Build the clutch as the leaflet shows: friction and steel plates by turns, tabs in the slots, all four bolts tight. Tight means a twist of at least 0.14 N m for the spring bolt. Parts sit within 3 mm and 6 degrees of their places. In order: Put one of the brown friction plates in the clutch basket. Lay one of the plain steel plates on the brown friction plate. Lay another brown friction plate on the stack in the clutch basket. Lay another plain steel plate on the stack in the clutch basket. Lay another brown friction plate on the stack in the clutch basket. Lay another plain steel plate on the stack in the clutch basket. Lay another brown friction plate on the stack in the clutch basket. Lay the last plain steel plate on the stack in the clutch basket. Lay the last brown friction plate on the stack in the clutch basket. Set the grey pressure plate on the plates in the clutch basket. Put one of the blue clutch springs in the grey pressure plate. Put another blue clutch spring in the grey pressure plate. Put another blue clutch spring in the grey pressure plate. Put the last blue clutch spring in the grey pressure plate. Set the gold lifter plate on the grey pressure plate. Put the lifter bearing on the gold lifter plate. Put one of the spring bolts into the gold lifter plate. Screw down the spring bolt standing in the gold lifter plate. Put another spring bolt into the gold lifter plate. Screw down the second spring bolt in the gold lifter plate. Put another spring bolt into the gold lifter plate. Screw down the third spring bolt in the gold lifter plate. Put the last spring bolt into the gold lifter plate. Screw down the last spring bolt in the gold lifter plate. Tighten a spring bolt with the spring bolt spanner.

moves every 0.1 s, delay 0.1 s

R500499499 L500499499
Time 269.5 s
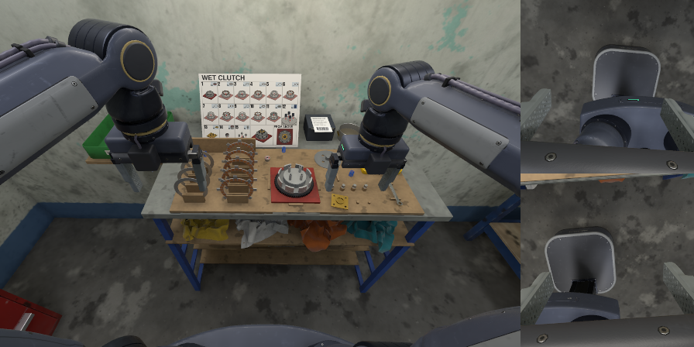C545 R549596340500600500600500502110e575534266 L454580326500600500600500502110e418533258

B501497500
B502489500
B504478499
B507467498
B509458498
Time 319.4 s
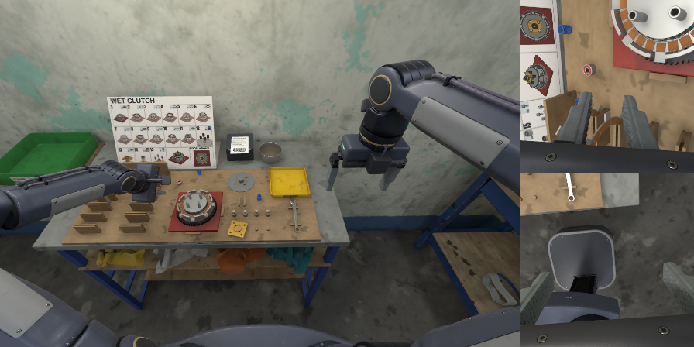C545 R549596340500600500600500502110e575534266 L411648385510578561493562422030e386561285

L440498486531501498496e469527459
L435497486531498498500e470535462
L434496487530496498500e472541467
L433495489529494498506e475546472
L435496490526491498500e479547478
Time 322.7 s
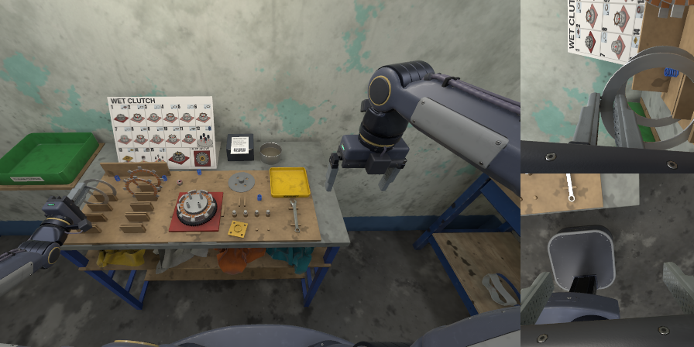C545 R549596340500600500600500502110e575534266 L352640381498500600500600500013e364592260

L538481511483501501500
L553497514475502501500
L561507515471503501500
L562509514470503501500
L563509513470503501500
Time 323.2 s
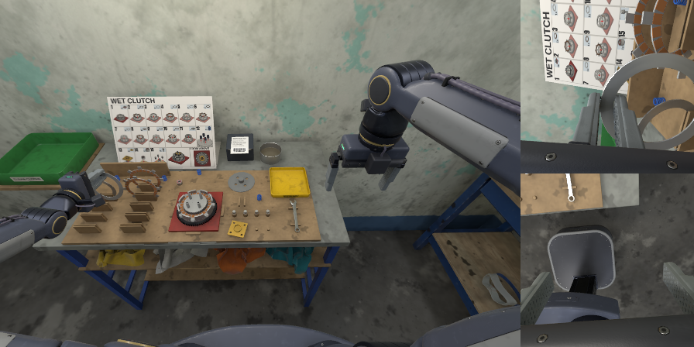C545 R549596340500600500600500502110e575534266 L369632386501528596499596472013e374569266

L560509511470502502500
L560509509470502501500
L561510508470501501500
L562513505470500501500
L564514503470499501500
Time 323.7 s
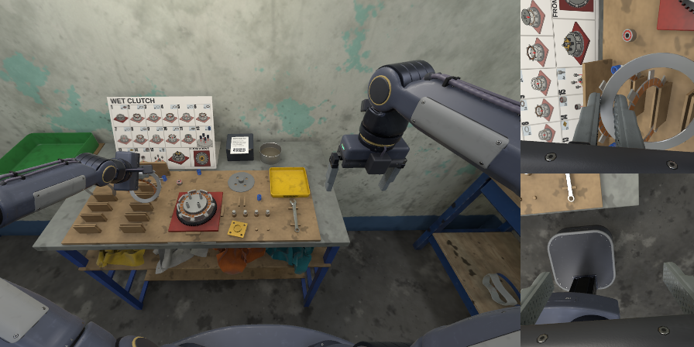C545 R549596340500600500600500502110e575534266 L400638392504573568495568427013e389558286

L564518497470498501500
L561521492472496501500
L550524490477495501500
L535525490484496501500
L519525493491498500500
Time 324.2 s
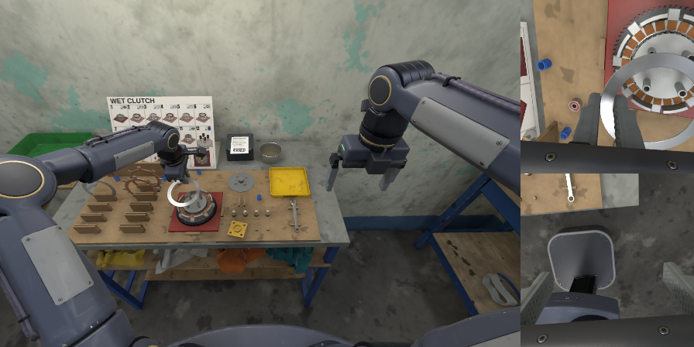C545 R549596340500600500600500502110e575534265 L432647392501597523498523403013e404565312

L507520496
L501511499
L500503499500500500500
hold
hold
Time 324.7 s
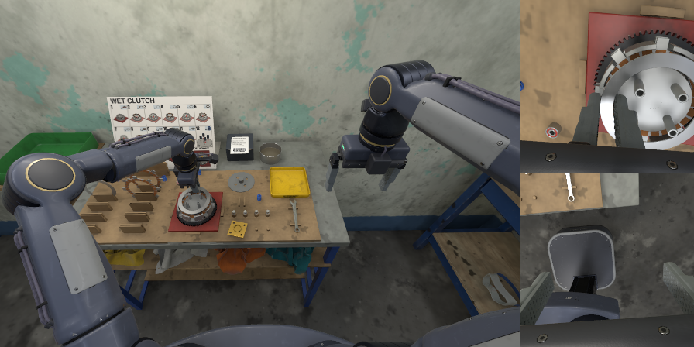C545 R549596340500600500600500502110e575534265 L439657390500599512501512401013e407570318

L499503499
L499507499499500500500
L499509499
L499507500499500500514
L499504499500500501507
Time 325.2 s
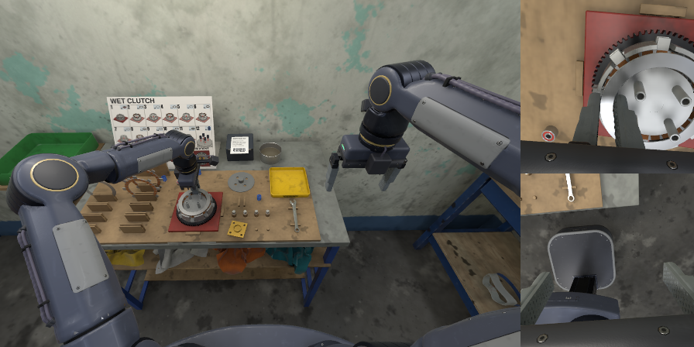C545 R549596340500600500600500502110e575534265 L439660390500599510501510401013e407572319

L500501499
L501499499500500500500
hold
hold
hold
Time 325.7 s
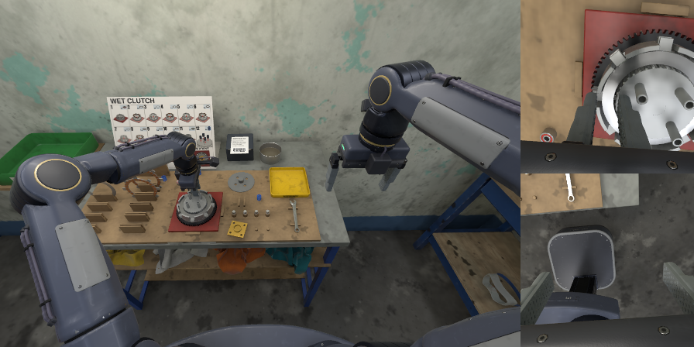C545 R549596340500600500600500502110e575534265 L439661390500600510501510400020e407572319

hold
L500484499
L498469498501500500500
L490461496505502499500e490482480
L479464493510505498500e479479469
L465471491517508497500e470477455
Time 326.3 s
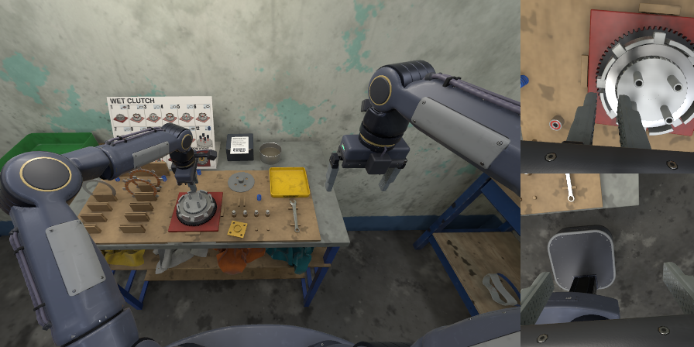C545 R549596339500600500600500502110e575534265 L437651390500599512500512401020e406567315

L457479488523510496519e466477444
L455486487525510496500e468483442
L455488488527509497500e471489443
L460492491527507497500e474498451
L461494492527506497500e473507455
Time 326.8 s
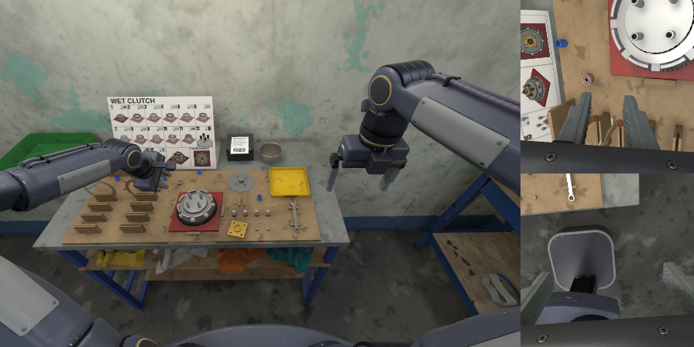C545 R549596340500600500600500502110e575534266 L417641385510587549487550414038e391557288

L465495495528503497500e473515463
L468498497528500497500
L473500499528497496500
L476503501528495496500
L481505503528492496500e485526505
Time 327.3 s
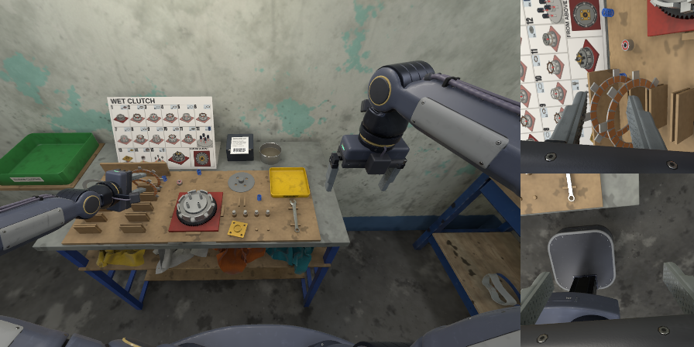C545 R549596340500600500600500502110e575534266 L400639383516557580486582444039e378565270

L485507504526491496500
L486508504525490496500
L487508503522490497500
L491506502517492498500
L495502501511495498500
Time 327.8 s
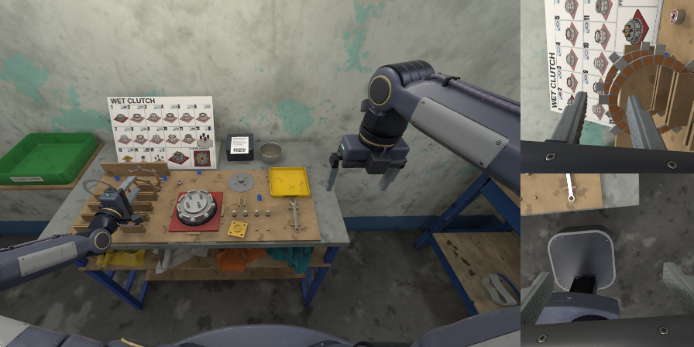C545 R549596340500600500600500502110e575534266 L390643385503510599498599490039e369583273

L498500500506497499500
hold
L501499499500500500500
L501499499
L501499501
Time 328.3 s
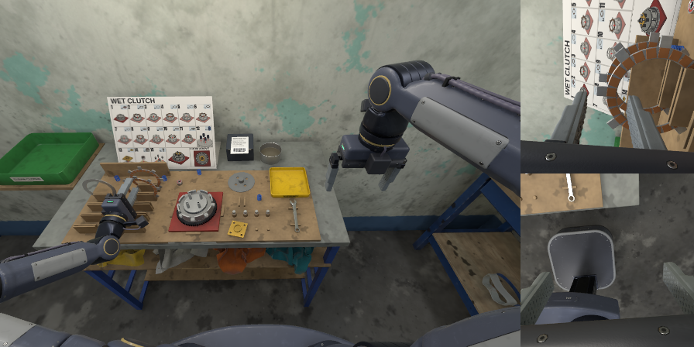C545 R549596340500600500600500502110e575534266 L389644385498500600500600500039e366591275

L501499508
L501499515
L502499517
L502498512
L501498506
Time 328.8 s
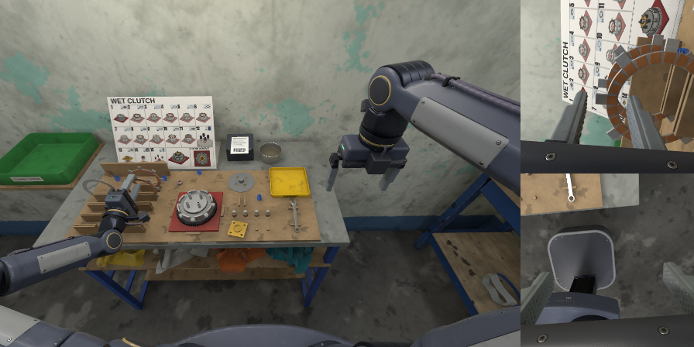C545 R549596340500600500600500502110e575534266 L389644391499500600500600500039e367592278

L500499501
hold
L501499499500500500474
hold
hold
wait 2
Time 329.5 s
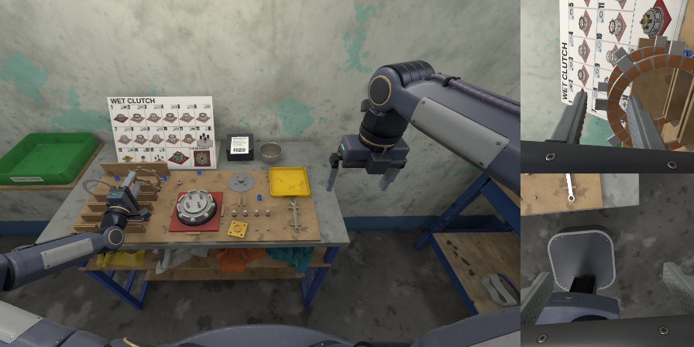C545 R549596340500600500600500502110e575534266 L389644392499500600500600500039e367592280

hold
hold
hold
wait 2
L501484499
L501469499e505477493
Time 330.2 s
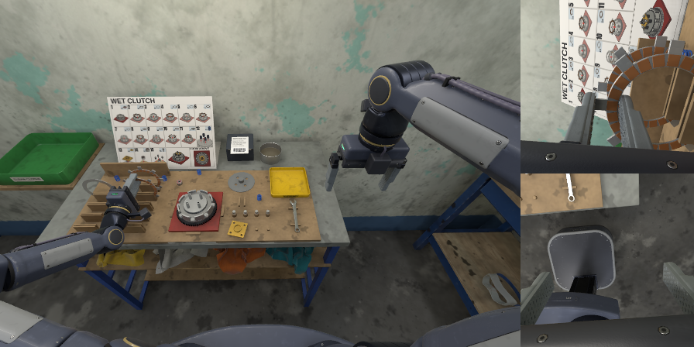C545 R549596340500600500600500502110e575534266 L389644392499500600500600500023e367592280

L502459500498501501500e509465490
L504463501495502501500e513461491
L507477504486504502500e518459495
L511495507478507503500e519463499
L512506508474508504500
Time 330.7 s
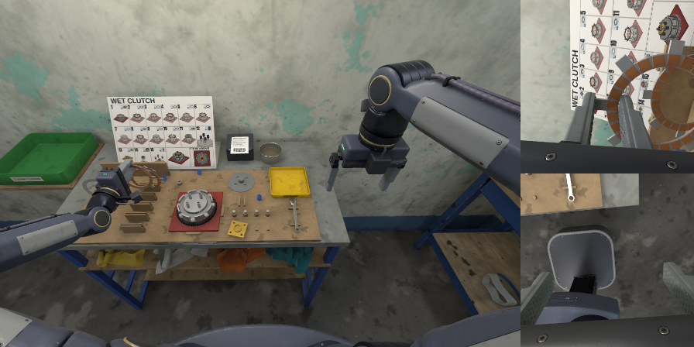C545 R549596340500600500600500502110e575534266 L390629394502510600499600490023e373575276

L513510508473508504500
L515512505473507503500
L517513503472507503500
L522514501472505503500
L527514500472502503500
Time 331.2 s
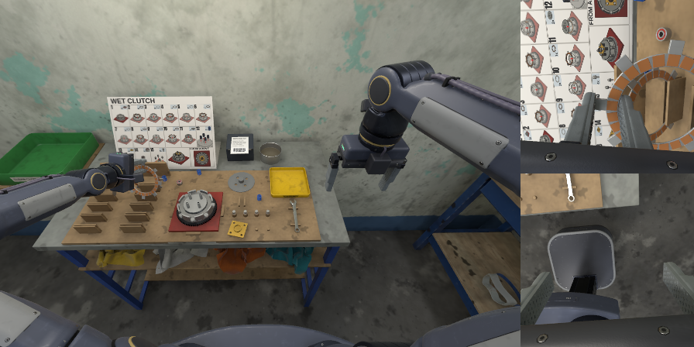C545 R549596340500600500600500502110e575534266 L398635398513559580488581443023e381564281

L533513498472500503500
L537514496472498503500
L543516493472495503500
L547515491473492503500
L551515489475491503500
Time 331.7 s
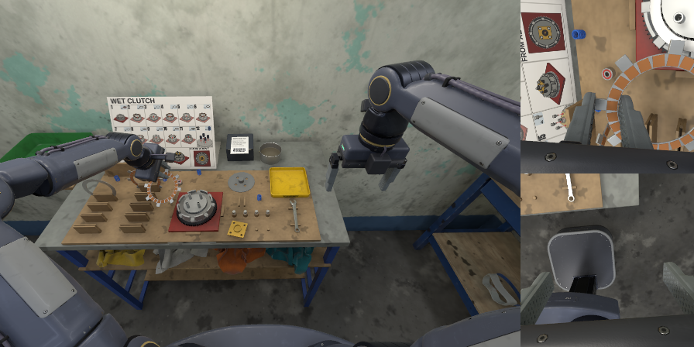C545 R549596340500600500600500502110e575534266 L415643397509588546487547413023e397559299

L552516489476490503500
L543519490481491503500
L531521492487494502500
L516521495493497501500
L506518497
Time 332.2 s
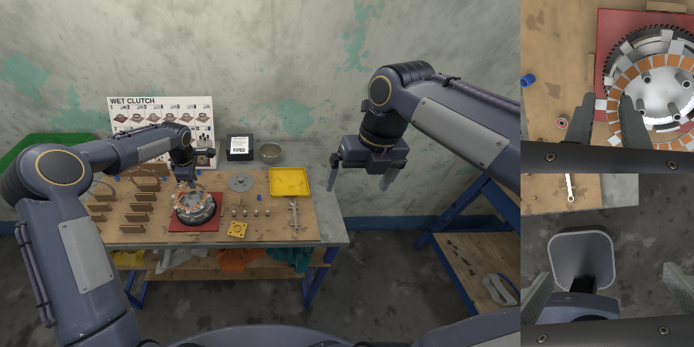C545 R549596340500600500600500502110e575534265 L438653392500599510501510401023e413564316

L501511499
hold
L500499499
hold
L500500499
L500503499
L500506498499500500500
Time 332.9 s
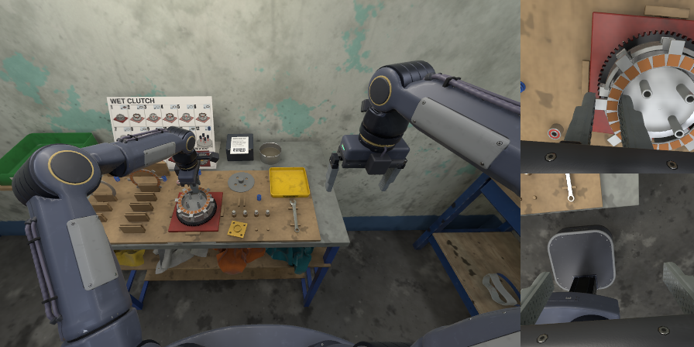C545 R549596340500600500600500502110e575534265 L439657392500600510501510400023e414567319

L500507498
L499507498500500500514
L499504499500500500507
hold
hold
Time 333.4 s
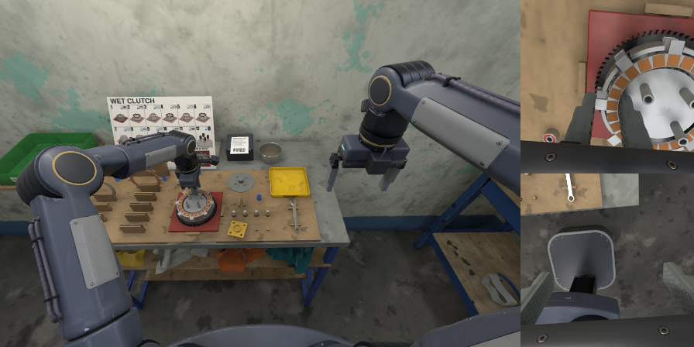C545 R549596340500600500600500502110e575534265 L439661392500600509501509400025e414568320

hold
hold
hold
hold
L499484499501500500500
L496469499503500500500e494488488
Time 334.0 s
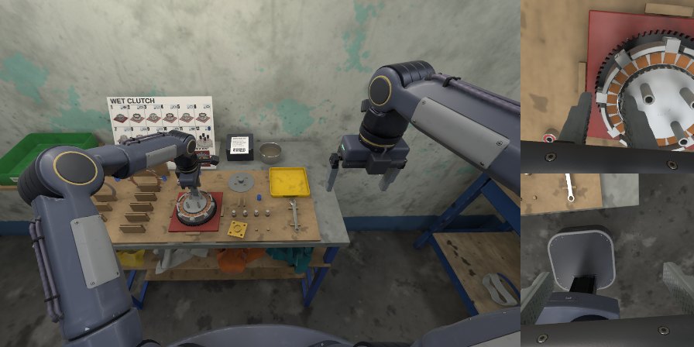C545 R549596340500600500600500502110e575534265 L439660392500600508501508400030e414568320

L482461500510501500500
L465465501518502499503
L452472501524502499500
L444480500528502500500
L442488498529502500500
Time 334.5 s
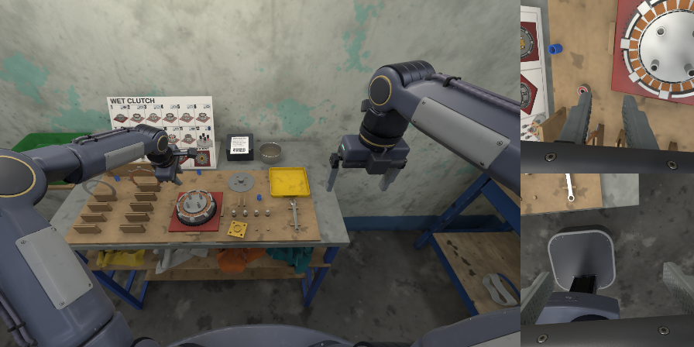C545 R549596340500600500600500502110e575534265 L426645392501595531499531405030e405557305

L442493497529501500496
L439497496530500500500
L440500495531500500500
L440502494530499499506
L438504493530499499515
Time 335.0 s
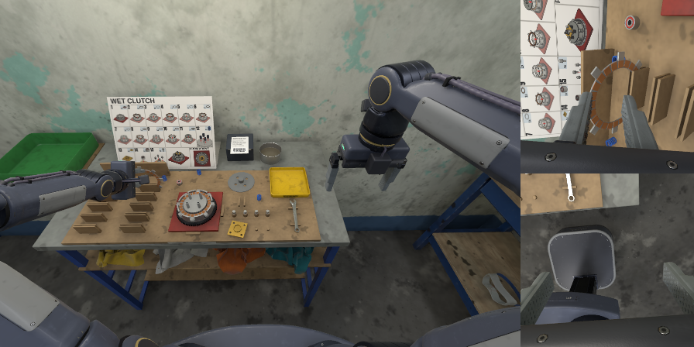C545 R549596340500600500600500502110e575534266 L392642391501562578498578438029e393554286

L439504492530499500500
L438505491531498500500
L441505490529498499500
L446505490526499499500
L461503492520499500485
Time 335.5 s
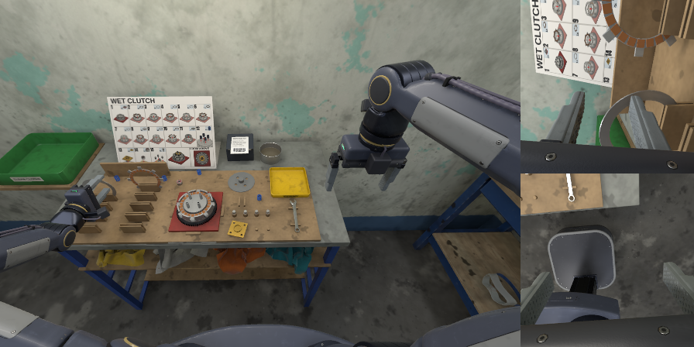C545 R549596340500600500600500502110e575534266 L361645386499516599500599484044e373575277

L476502495513499500500
L489499498
L497499499502500500500
hold
hold
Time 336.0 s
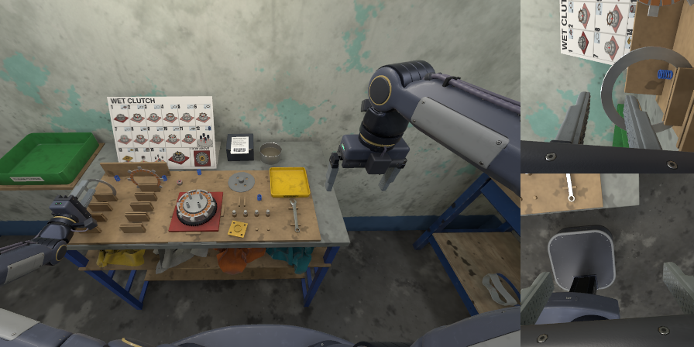C545 R549596340500600500600500502110e575534266 L351646385499500600500600500034e368588275

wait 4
L501498499
hold
hold
hold
L502498509
L502498517
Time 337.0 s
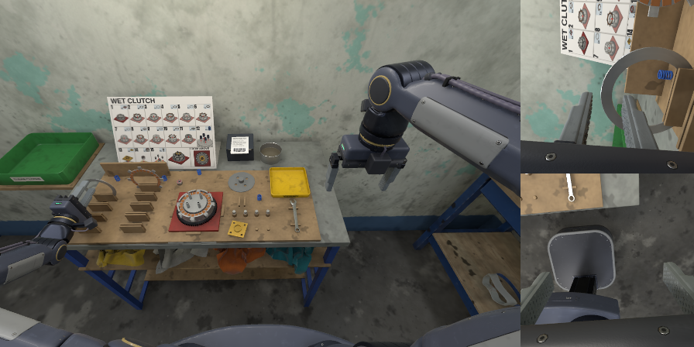C545 R549596340500600500600500502110e575534266 L351646385499500600500600500029e368588275

L502498518
L501499512e500506506
L500499505e499505502
hold
hold
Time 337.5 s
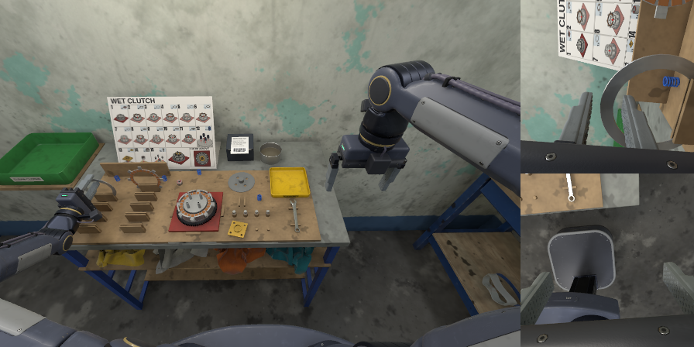C545 R549596340500600500600500502110e575534266 L352646392499500600500600500029e368591279

L501499499500500500478
hold
hold
L501498499
hold
hold
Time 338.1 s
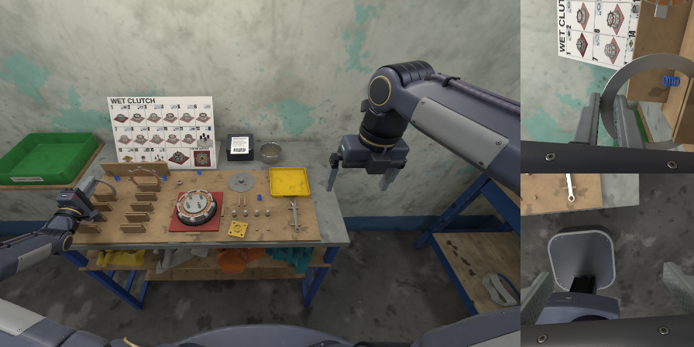C545 R549596340500600500600500502110e575534266 L352646392499500600500600500014e368591279

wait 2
L501483499
L502467499
L509460499497500500500
L520465499492500500500
L538482499483499500500
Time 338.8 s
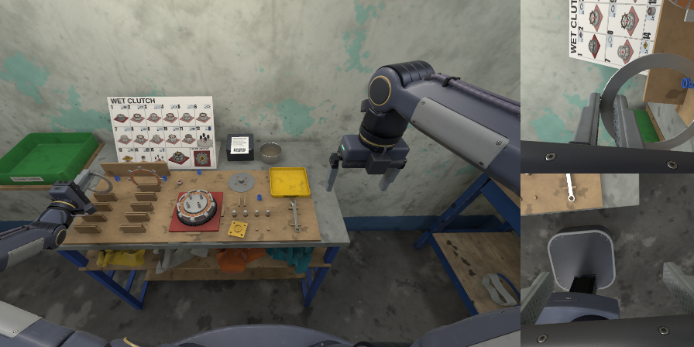C545 R549596340500600500600500502110e575534266 L352638392499500600500600500013e370582278

L554499499475499499500
L562511498471499499500
L561514496471499500500
L559514496472500500500
L556512496473500499500
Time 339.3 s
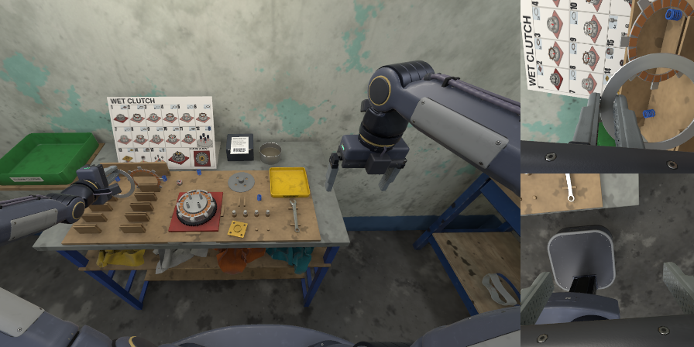C545 R549596340500600500600500502110e575534266 L378635392497542590502591458013e386558280

L555512496473499499500
L558512496472500499500
L560513498471500499500
L560514498470500499500
L558515499470501500500
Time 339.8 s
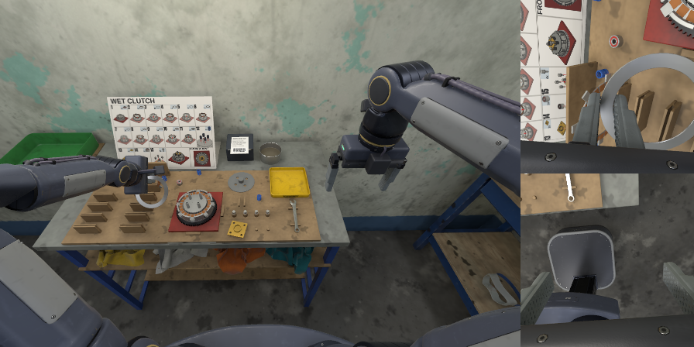C545 R549596340500600500600500502110e575534266 L408642390498581559504559419013e406548293

L558515500470502499500
L553517500473502499500
L545519499477501499500
L528520499485501500500
L513520499493501500500
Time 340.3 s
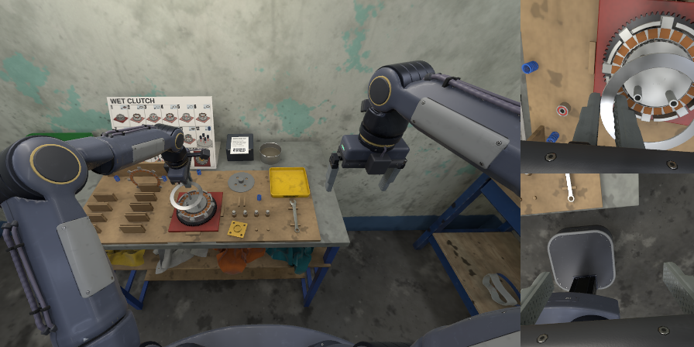C545 R549596340500600500600500502110e575534265 L434650390500598517502517402013e417558314

L503515499
L500507498
hold
hold
hold
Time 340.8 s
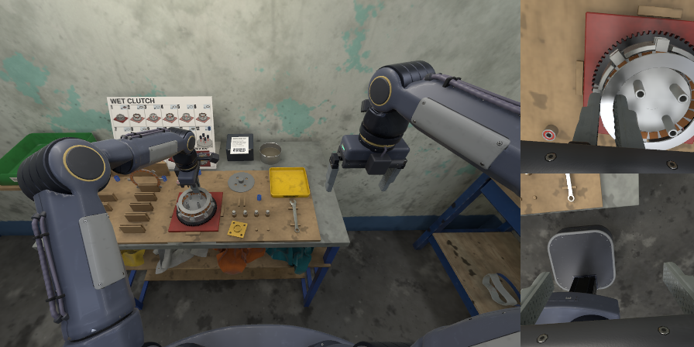C545 R549596339500600500600500502110e575534265 L439658390500600507501507400013e420563319

hold
hold
L499500499
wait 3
L500502499499500500500
L500506499
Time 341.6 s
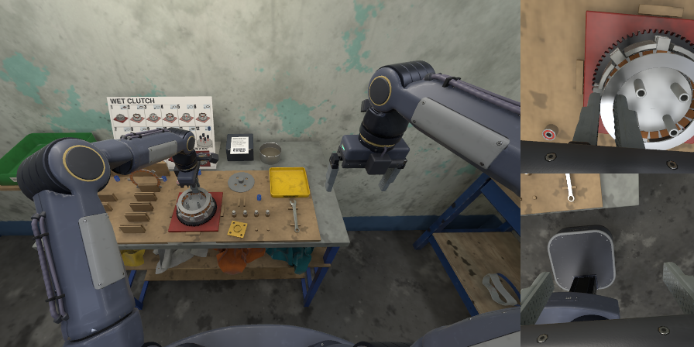C545 R549596340500600500600500502110e575534265 L439658390500600508501508400013e419563319

L500508499
L500507498500500500514
L500503498500500500507
hold
hold
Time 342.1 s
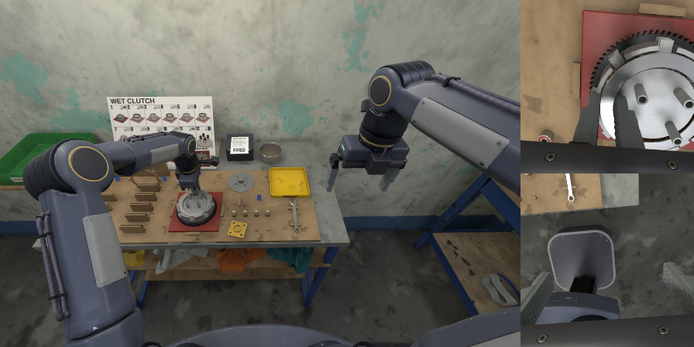C545 R549596340500600500600500502110e575534265 L439661390500600507501507400013e420565320

L500499499
hold
hold
hold
hold
L497484500502500500500
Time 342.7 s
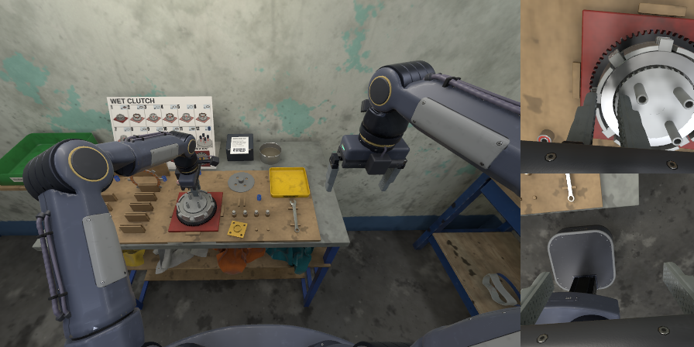C545 R549596340500600500600500502110e575534265 L439661390500600506501506400020e420565320

L493470502506501499500
L482465507514504498500
L472471511522506497500
L467474514527507496500
L466475514528508496519
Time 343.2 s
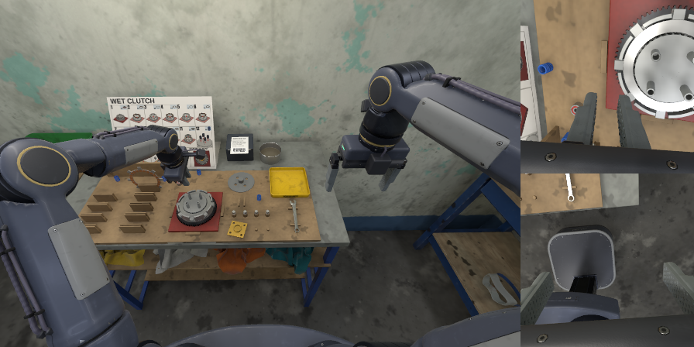C545 R549596340500600500600500502110e575534265 L430648394504595530496530405020e414557310

L467476513528508496500
L467478513529507496500
L468482510529505496500
L467486508530503497500
L467491504530500497500
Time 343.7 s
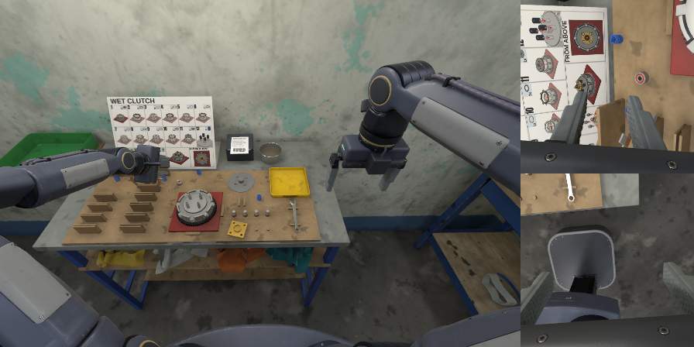C545 R549596340500600500600500502110e575534266 L413637401516568571489573432039e396556294

L466496501530498497500
L467503497529495497500
L467509494529492497500
L472514491527490497500e468563486
L476518489524489497500e475566490
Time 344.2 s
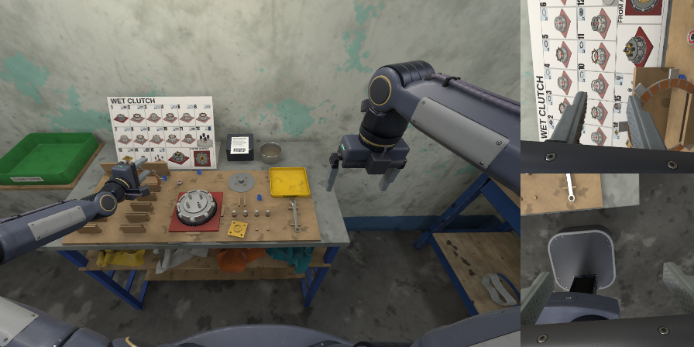C545 R549596340500600500600500502110e575534266 L397637401512528595495596472039e373579281

L483516490518491498500e485550494
L490512492512494498500e492535497
L496506496506497499500e496519498
hold
hold
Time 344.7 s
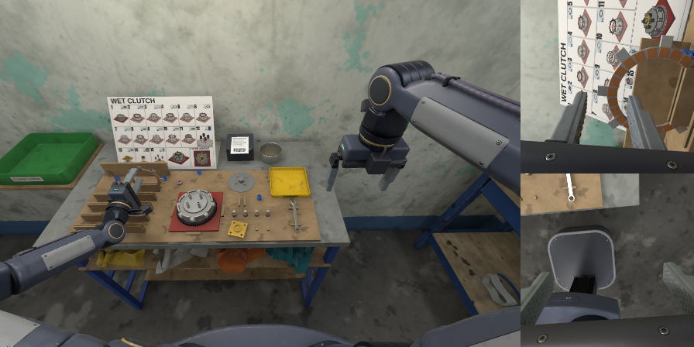C545 R549596340500600500600500502110e575534266 L389644397499500600500600500039e365601277

L501499499
hold
hold
L502499499
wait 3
L501499508
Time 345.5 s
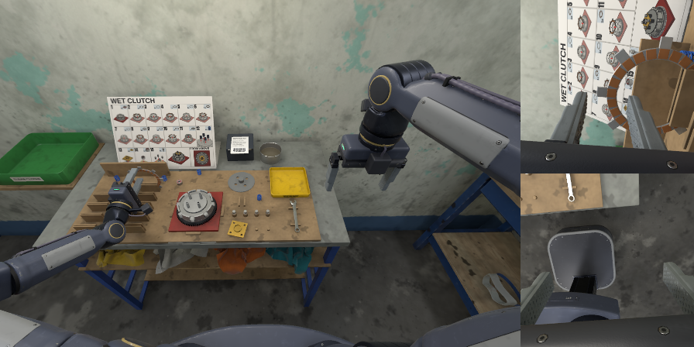C545 R549596340500600500600500502110e575534266 L389644397499500600500600500039e365601277

L501499516
L501499517
L501499512
L501499505
L501499501
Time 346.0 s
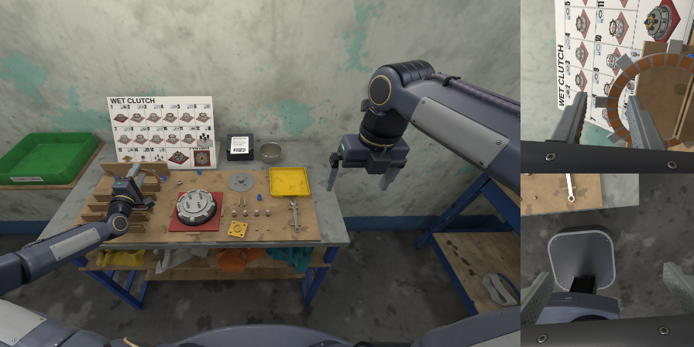C545 R549596340500600500600500502110e575534266 L389644402499500600500600500039e366602282

hold
L500499499500500500474
L501499499
hold
hold
hold
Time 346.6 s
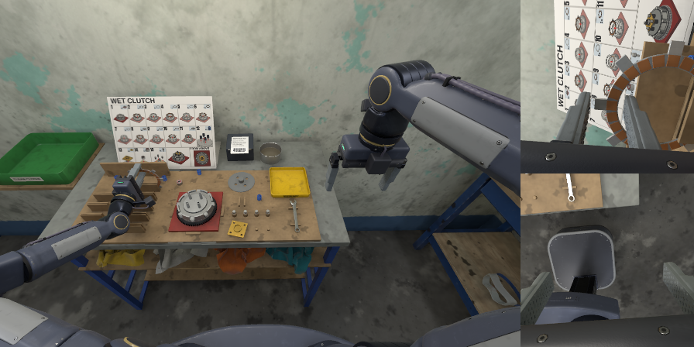C545 R549596340500600500600500502110e575534266 L389644404499500600500600500026e366602283

hold
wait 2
L501484499
L501468499e502475494
L502460499497501501500e505464493
L502462498493504502500
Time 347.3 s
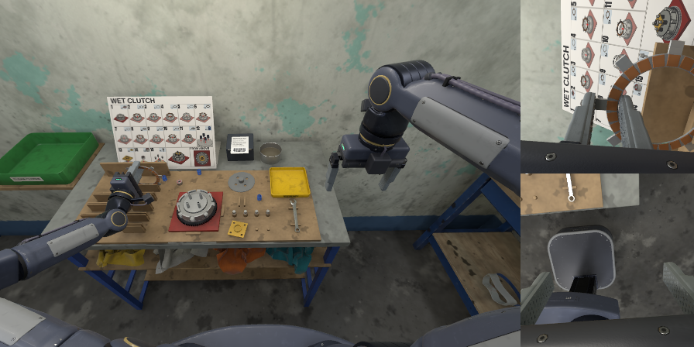C545 R549596340500600500600500502110e575534266 L389638404499500600500600500023e367598282

L505476499486509503500
L507491498479512504500
L509501498476513505500
L510505496474512505500
L514509494473510504500
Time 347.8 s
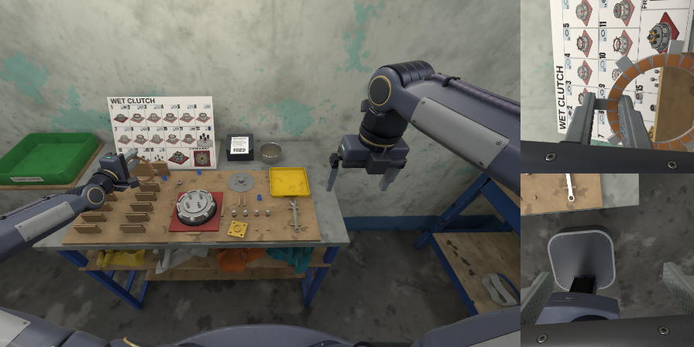C545 R549596340500600500600500502110e575534266 L392629403513528595493596473023e370581277

L521510493472508504500
L528513492471505503500
L533514491470501504500
L538516489471498504500
L541517489472495505500
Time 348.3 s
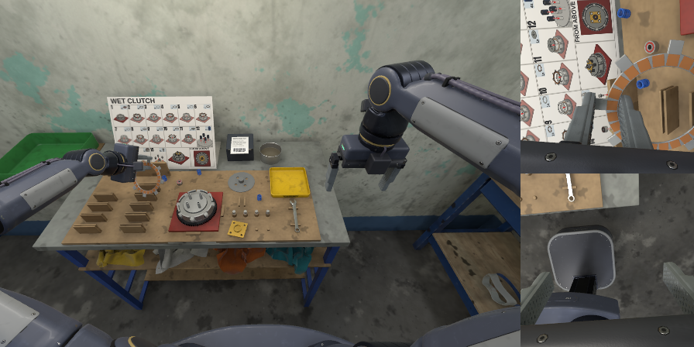C545 R549596340500600500600500502110e575534266 L401635401521567571483575436023e379572286

L543519489473491505500
L546519488473489505500
L549520488474488505500
L548520488475489505500
L541521490480491504500
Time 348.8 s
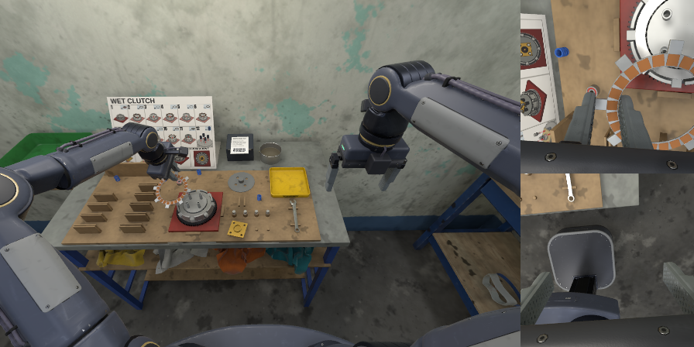C545 R549596340500600500600500502110e575534266 L423644395508594532490533406023e398566307

L531523491485493503500
L517523494491496502500
L507519497
L501511499
hold
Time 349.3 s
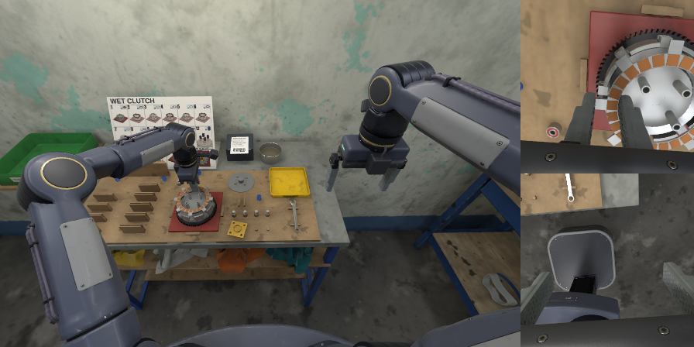C545 R549596340500600500600500502110e575534265 L439657392500600505501505400023e409572320

L500499499500499500500
hold
L501499499500500500500
hold
L500502499
L500505499
